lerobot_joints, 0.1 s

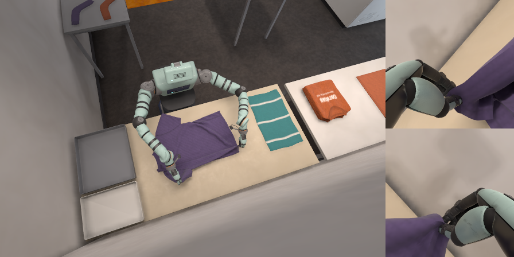R joints 118 51 -101 58 -115 33 -141, 832 -191 145, 41 5 -91, 90 11 41, 0, tips 14 37 102, 18 49 105, 4 47 103. L joints 74 69 -38 85 80 -70 47, 716 325 87, 20 -2 -98, -98 9 -20, 0, tips 16 -36 103, 19 -48 106, 7 -45 105. Torso joints 108. Base. Camera 937 -164 1430, -32 13 -94, 30 95 3
{"right_j1.pos": 118.0, "right_j2.pos": 51.2, "right_j3.pos": -100.6, "right_j4.pos": 58.3, "right_j5.pos": -115.3, "right_j6.pos": 33.2, "right_j7.pos": -140.7, "right_grip.pos": 0, "right_thumb_x.pos": 13.9, "right_thumb_y.pos": 37.2, "right_thumb_z.pos": 102.2, "right_index_x.pos": 17.5, "right_index_y.pos": 49.4, "right_index_z.pos": 104.8, "right_middle_x.pos": 3.9, "right_middle_y.pos": 46.6, "right_middle_z.pos": 103.2, "left_j1.pos": 74.3, "left_j2.pos": 69.2, "left_j3.pos": -37.6, "left_j4.pos": 85.5, "left_j5.pos": 80.1, "left_j6.pos": -70.4, "left_j7.pos": 47.3, "left_grip.pos": 0, "left_thumb_x.pos": 15.7, "left_thumb_y.pos": -36.1, "left_thumb_z.pos": 102.6, "left_index_x.pos": 19.0, "left_index_y.pos": -47.9, "left_index_z.pos": 105.6, "left_middle_x.pos": 7.3, "left_middle_y.pos": -44.6, "left_middle_z.pos": 104.6, "t1.pos": 107.9, "forward.pos": 0.0, "left.pos": 0.0, "turn_left.pos": 0.0}

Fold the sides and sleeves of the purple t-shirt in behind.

{"right_j1.pos": 118.1, "right_j2.pos": 51.3, "right_j3.pos": -100.0, "right_j4.pos": 58.4, "right_j5.pos": -118.7, "right_j6.pos": 30.7, "right_j7.pos": -137.4, "right_grip.pos": 0, "right_thumb_x.pos": 17.6, "right_thumb_y.pos": 63.8, "right_thumb_z.pos": 86.2, "right_index_x.pos": 16.5, "right_index_y.pos": 27.2, "right_index_z.pos": 93.7, "right_middle_x.pos": 4.2, "right_middle_y.pos": 39.3, "right_middle_z.pos": 99.5, "left_j1.pos": 75.3, "left_j2.pos": 66.2, "left_j3.pos": -37.6, "left_j4.pos": 81.0, "left_j5.pos": 76.5, "left_j6.pos": -67.2, "left_j7.pos": 45.0, "left_grip.pos": 0, "left_thumb_x.pos": 17.3, "left_thumb_y.pos": -64.1, "left_thumb_z.pos": 86.0, "left_index_x.pos": 15.7, "left_index_y.pos": -24.5, "left_index_z.pos": 93.1, "left_middle_x.pos": 4.5, "left_middle_y.pos": -34.0, "left_middle_z.pos": 98.5, "t1.pos": 108.0, "forward.pos": 0.0, "left.pos": 0.0, "turn_left.pos": 0.0}
